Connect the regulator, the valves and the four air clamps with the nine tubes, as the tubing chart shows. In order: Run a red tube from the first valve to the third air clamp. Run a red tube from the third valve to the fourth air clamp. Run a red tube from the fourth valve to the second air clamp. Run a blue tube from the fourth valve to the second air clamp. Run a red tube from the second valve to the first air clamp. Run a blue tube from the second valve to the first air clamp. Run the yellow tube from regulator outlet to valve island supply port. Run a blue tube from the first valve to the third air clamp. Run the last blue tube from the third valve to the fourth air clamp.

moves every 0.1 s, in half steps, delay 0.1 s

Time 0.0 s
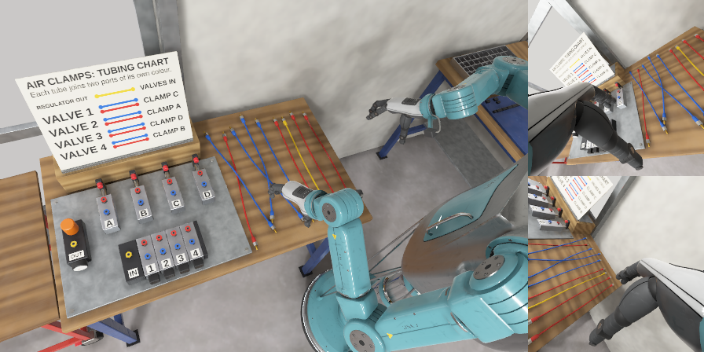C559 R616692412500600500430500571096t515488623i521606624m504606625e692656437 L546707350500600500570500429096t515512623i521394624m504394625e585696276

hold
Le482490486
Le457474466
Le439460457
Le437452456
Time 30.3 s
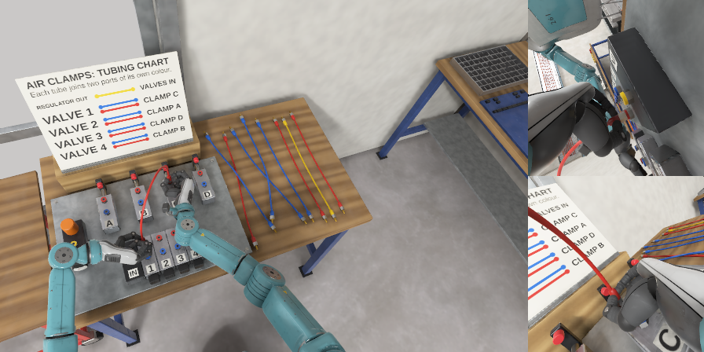C559 R454762398425529559561498579001t521536606i518558608m506545563e533746309 L445761345546542578414500550000t517464606i518442608m506455563e415747254

R500506500 L497506501
R500500500 L497500501
R500496500 L497494501
R500494500 L497492501
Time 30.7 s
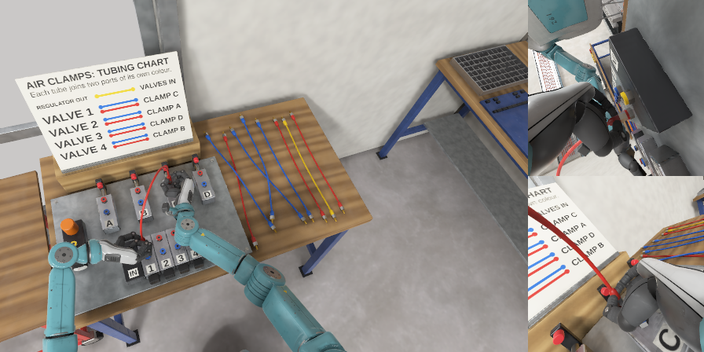C559 R454762398425530559561499579001t520536606i518558608m506545563e533746309 L445761345545544578414500550000t518464606i519442608m506455563e415747254

R500496500t500515491i503484489 Lt503482489i504520486
Rt500511494i502488492m500500499
Rt501512493i503487491
Rt501514492i503485490
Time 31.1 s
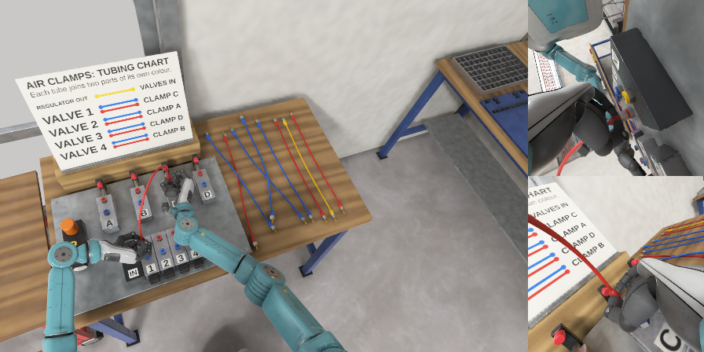C559 R454762398425530559561499579001t519536606i518558608m506545562e533746309 L445760345545543578414500550000t519464606i519442608m506455563e415747254

R500500500t501509495i502490494 Lt501489494i502513492
R500502500t500502499i500498499m500500501 L500502500t500498499i500503499
R500506500t500499500i500501500 L500506500t499501500i499500500
Rt500499500i500502500 Lt499502500i498499499
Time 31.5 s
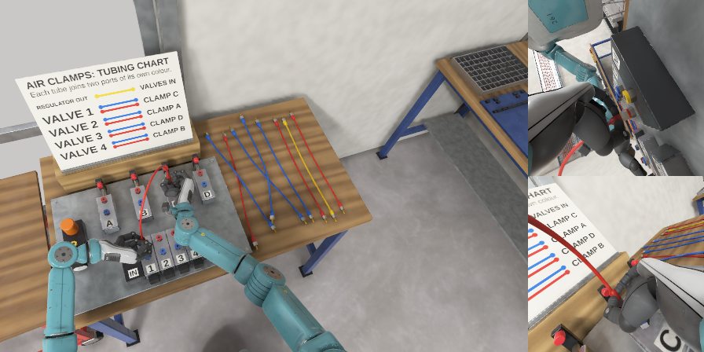C559 R454762398425529559562499579003t519534606i518559609m506545563e533746309 L445760345545543578414500550002t519465606i519441609m506455563e415747254

Rt500498501i500502500 Lt500502500i499498500
Rt500497502i500502500 L499504502t501503500i500498499
Rt499496501i499503500 Lt500504502i499497500
Lt500502500i500498499
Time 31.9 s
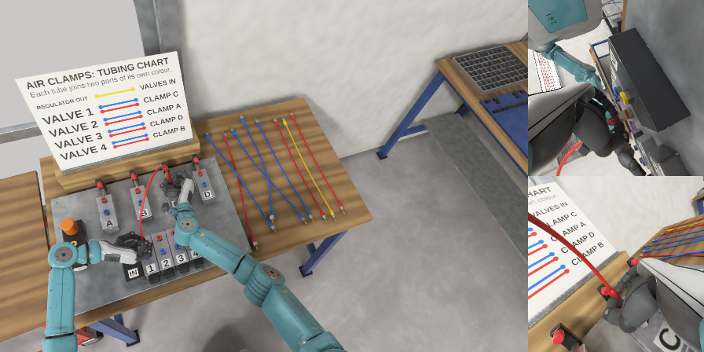C559 R454762398425530559561499579008t519531607i518562609m506545563e533746309 L445761345545543578414500550007t519469607i518438608m506455563e415747254

R501492498t499499499m500499503 L499492497t500500499
R507474495i500501499m500498507 L496474491i500499500m500501504
R517456489m500498507 L489456481t499500500m500501506
R526440480m500499507 L482440473
